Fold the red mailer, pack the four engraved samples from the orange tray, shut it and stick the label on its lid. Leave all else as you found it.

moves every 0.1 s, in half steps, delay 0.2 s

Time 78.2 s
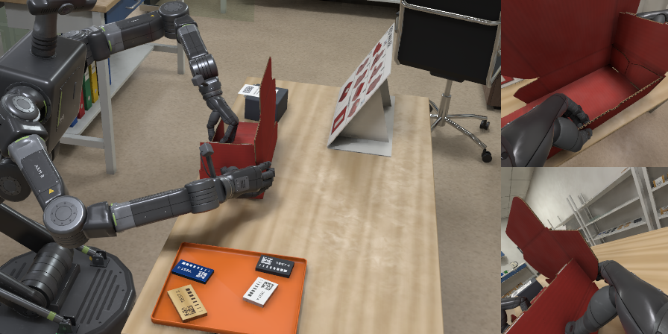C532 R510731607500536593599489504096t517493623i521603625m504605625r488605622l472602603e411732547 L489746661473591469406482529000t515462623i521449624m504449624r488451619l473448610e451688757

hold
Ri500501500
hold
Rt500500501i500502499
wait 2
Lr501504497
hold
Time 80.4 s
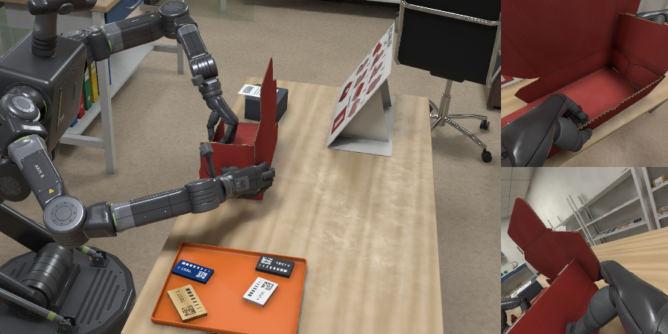C532 R510731607500536593599489504093t516492622i520597626m504605625r488605622l472602603e411732547 L488746661473591469406482529000t515462623i521449624m504449624r489451618l473448610e451688757

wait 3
Ri500498500
hold
Ri500499500
hold
Rt501500501
hold
hold
Rt501501500
hold
hold
Lt503466482m501505498r500502499
Rt501500500
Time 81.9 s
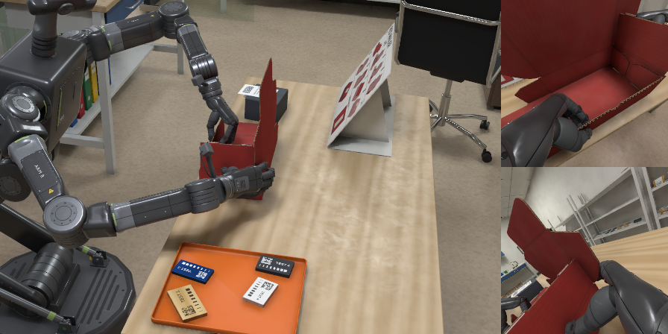C532 R510731607500536593599489504093t516492623i521597626m504605625r488605622l472602603e411732547 L488746661473591469406482529000t515462623i521449624m505449624r488451618l473448610e451688757

hold
hold
Lm500504498
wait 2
Ri500498500
Rt502500500
R496494502501506506500
R493486502501514516500
R489482504502524521500i500497501
R490486507502532517500
R492498514503536510500
R494506518502536501500i500497501
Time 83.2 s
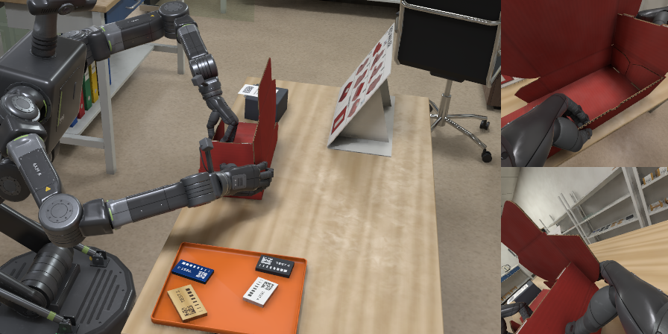C532 R509729608507535593600499493093t516492623i521595627m504605625r488605622l472602603e407726542 L488746661473591469406482529000t515462623i521449624m505449624r488451618l473448610e451688757

R496510522501534496500i500498500
R496514525499528492500i500499500
R496518525496522489500
R497522520491520486500i500499500
R500524520483518482500t498501500
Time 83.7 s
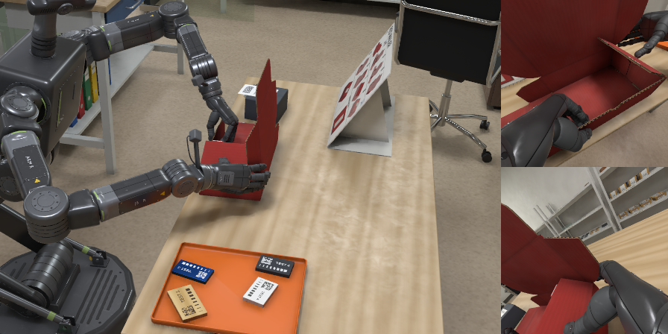C532 R509731610533535588594497466094t520492623i521597626m504605625r488605621l472602603e402721538 L489746661473591469406482529000t515462623i521449624m505449624r488451618l473448610e451688757

R501522516480514483500t497501500i500495501
R502516511486508489500t496501500
R501508506494504495500t495501500
R501506506t494501500i499496501
Rt494501500
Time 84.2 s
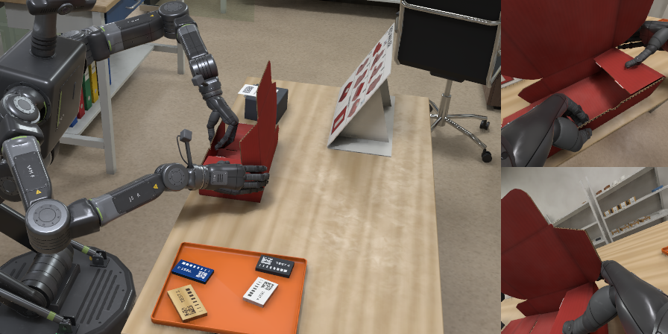C532 R510734612544539581590484458093t521492623i521596626m504605625r488605621l472602603e401731541 L488746661473591469406482529000t515461623i521449624m505449624r488450618l473448610e451688757

Rt493501500
Ri500495501
Rt493501500
Ri500496501
hold
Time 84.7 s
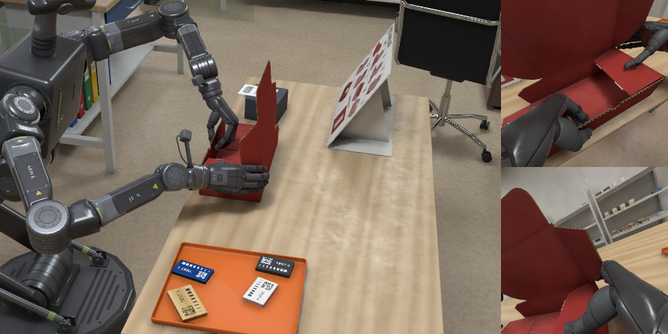C532 R510734612545539581589484458093t519492623i520596627m504605625r488605621l472602603e402732541 L488746661473591469406482529000t515461623i521449624m505449624r488450618l473448610e451688757

Rt494502500
Rt494502500i501496501
Rt493502500
Ri501497500
hold
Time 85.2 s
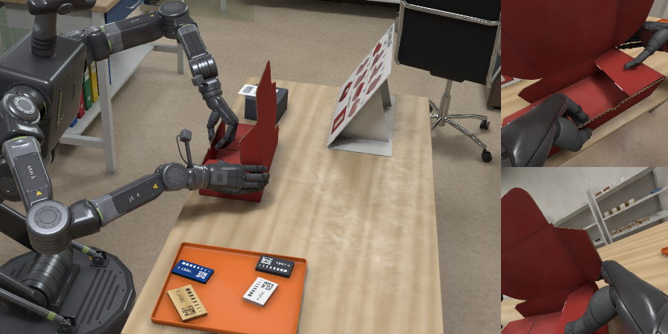C532 R510734612545539581589484458094t518492623i521597627m504605625r488605621l472602603e402732541 L488746661473591469406482529000t515461623i521449624m505449624r488450618l473448610e451688757

Rt494502500i500498500
Ri500496501
Ri500495502
hold
Ri500496501
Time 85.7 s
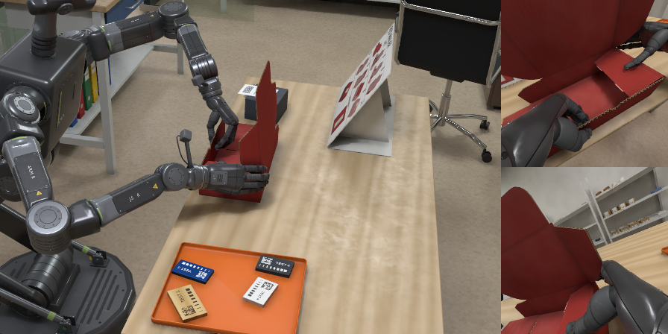C532 R510734612545539581589485458093t516492623i521597626m504605625r488605621l472602603e402732541 L488746661473591469406482529000t515461623i521449624m505449624r488450618l473448610e451688757

Rt494502500i500496500
Ri500498500
Ri500500499
Ri500501499
Ri500503499 Lt504466482
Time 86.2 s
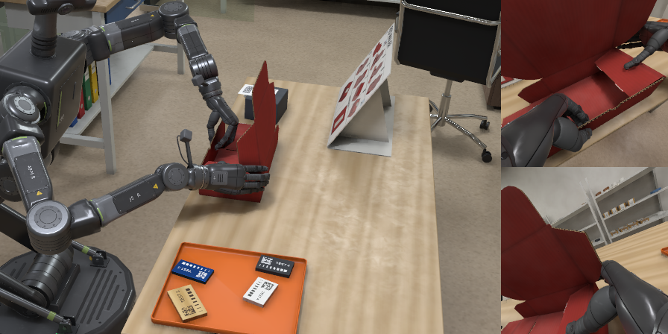C532 R510734612545539580589484458094t515492623i521597627m504605625r488605621l472602603e402732541 L488746661473591469406482529000t515461623i521449624m505449624r488450618l473448610e451688757

Ri500504499
Ri501505499
Ri501505498
Rt496501500
Ri500503499
